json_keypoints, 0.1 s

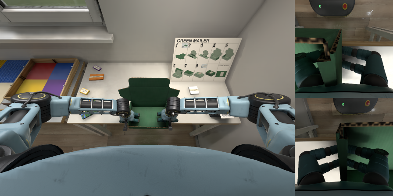R 322 -122 790, 1 0 -100, 2 100 0, 4, tips 19 -11 106, 19 9 106, -19 9 106, -19 -11 106. L 322 116 772, 1 -1 -100, 1 100 -1, 5, tips 19 2 107, 19 -19 105, -19 -20 106, -19 1 106. Base. Head 0 62. Camera 114 -1 1474, 47 0 -88, 0 -100 0
{"right": {"points": [320.1, -122.1, 910.1, 321.6, -133.9, 790.1, 322.1, -109.9, 790.2], "thumb": [18.6, -11.1, 105.7], "index": [18.6, 9.2, 106.0], "middle": [-18.6, 9.4, 105.9], "ring": [-18.6, -10.7, 106.0]}, "left": {"points": [321.0, 116.9, 891.8, 322.0, 128.4, 771.7, 321.8, 103.5, 771.9], "thumb": [18.6, 1.8, 106.8], "index": [18.6, -19.3, 105.4], "middle": [-18.6, -19.7, 105.6], "ring": [-18.6, 1.2, 105.9]}, "base": [0.0, 0.0, 0.000], "head": [-0.001, 1.083]}

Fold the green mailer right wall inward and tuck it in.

{"right": {"points": [319.7, -121.0, 891.8, 320.2, -131.1, 771.9, 320.6, -111.1, 771.8], "thumb": [18.6, -9.1, 105.7], "index": [18.6, 7.2, 104.0], "middle": [-18.6, 6.4, 103.9], "ring": [-18.6, -6.7, 104.0]}, "left": {"points": [320.9, 115.1, 885.3, 321.3, 126.1, 765.4, 321.2, 104.7, 765.3], "thumb": [18.6, 0.2, 105.7], "index": [18.6, -17.4, 106.7], "middle": [-18.6, -18.5, 106.7], "ring": [-18.6, -3.0, 105.0]}}
